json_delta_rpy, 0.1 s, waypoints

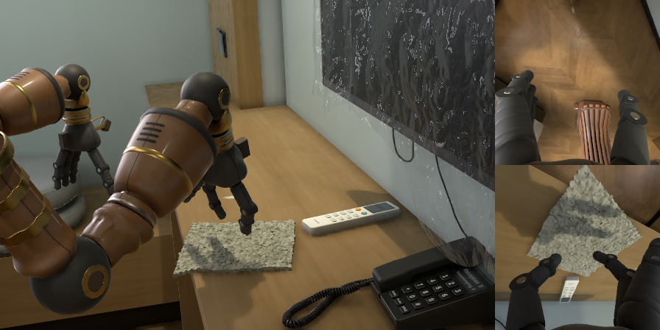R 590 -243 72, 25 5 -97, 29 95 13, 50, tips 0 -35 145, 23 103 129, 0 32 146, -23 103 129. L 699 236 27, 0 0 -100, 0 -100 0, 126, tips 0 76 145, 23 -74 147, 0 -74 147, -23 -74 147. Camera -264 -887 516, 78 55 -31, 56 -83 -7

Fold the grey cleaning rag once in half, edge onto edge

{"right": {"position": {"x": -8.4, "y": 0.5, "z": -0.5}, "rotation": {"roll": 0.7, "pitch": 0.0, "yaw": -8.5}, "thumb": {"thumb_x": 0.0, "thumb_y": 0.0, "thumb_z": 0.1}, "index": {"index_x": 0.0, "index_y": -0.2, "index_z": 0.5}, "middle": {"middle_x": 0.0, "middle_y": -0.1, "middle_z": 0.1}, "ring": {"ring_x": 0.0, "ring_y": 0.1, "ring_z": 0.3}}, "left": {"position": {"x": 0.0, "y": 1.2, "z": 0.1}, "rotation": {"roll": 0.0, "pitch": -0.1, "yaw": 0.0}}}
